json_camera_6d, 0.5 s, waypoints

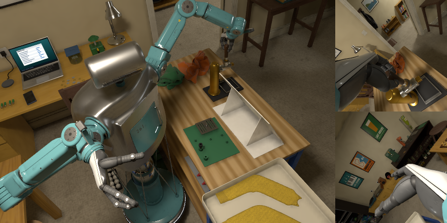R -78 167 652, 98 4 -19, -12 90 -41, 96, tips 15 -12 123, 21 106 124, 4 106 125. L 342 -362 1510, 12 67 73, 41 64 -65, 18, tips 16 -31 123, 24 -63 124, 6 -65 124. Base. Camera 1223, -11 -67 -73
{"right": {"position": [-0.078, 0.167, 0.652], "rotation": [-0.156, -0.426, -0.891, -0.117, 0.904, -0.411], "gripper": 0.096, "thumb": [0.015, -0.012, 0.123], "index": [0.021, 0.106, 0.124], "middle": [0.004, 0.106, 0.125]}, "left": {"position": [0.342, -0.362, 1.510], "rotation": [0.905, -0.374, 0.202, 0.409, 0.638, -0.652], "gripper": 0.018, "thumb": [0.016, -0.031, 0.123], "index": [0.024, -0.063, 0.124], "middle": [0.006, -0.065, 0.124]}, "base": [0.000, 0.000, 0.000]}

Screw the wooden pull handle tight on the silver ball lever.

{"right": {"position": [-0.079, 0.167, 0.653], "rotation": [-0.156, -0.426, -0.891, -0.117, 0.904, -0.412], "gripper": 0.096, "thumb": [0.015, -0.012, 0.123], "index": [0.021, 0.106, 0.124], "middle": [0.004, 0.106, 0.125]}, "left": {"position": [0.340, -0.362, 1.510], "rotation": [0.759, 0.417, -0.500, -0.641, 0.611, -0.464], "gripper": 0.002, "thumb": [0.016, -0.049, 0.117], "index": [0.023, -0.056, 0.123], "middle": [0.006, -0.055, 0.121]}, "base": [0.000, 0.000, 0.000]}
